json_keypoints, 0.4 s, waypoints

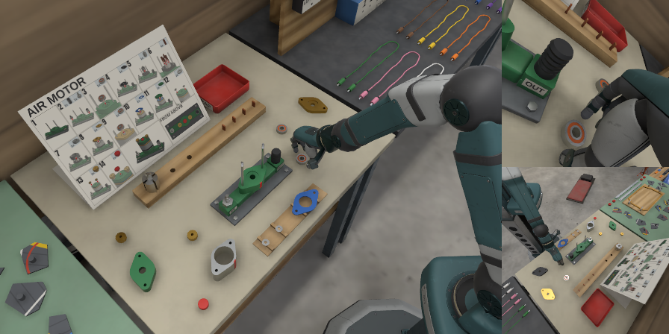R 347 -458 20, 1 -2 -100, 51 -86 2, 29, tips 15 17 124, 16 78 125, 6 43 74. Base. Camera 514 238 964, -2 -58 -82, -100 3 0
{"arm": {"points": [345.5, -456.4, 139.9, 334.6, -437.4, 19.4, 359.2, -479.5, 20.4], "thumb": [14.9, 16.5, 124.0], "index": [15.6, 77.5, 125.3], "middle": [6.5, 43.1, 74.3]}, "base": [0.0, 0.0, 0.000]}

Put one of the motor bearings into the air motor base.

{"arm": {"points": [345.6, -456.5, 133.8, 334.9, -437.9, 13.3, 359.0, -479.2, 14.3], "thumb": [14.9, 18.7, 124.0], "index": [15.1, 75.5, 125.2], "middle": [6.5, 43.2, 74.4]}}
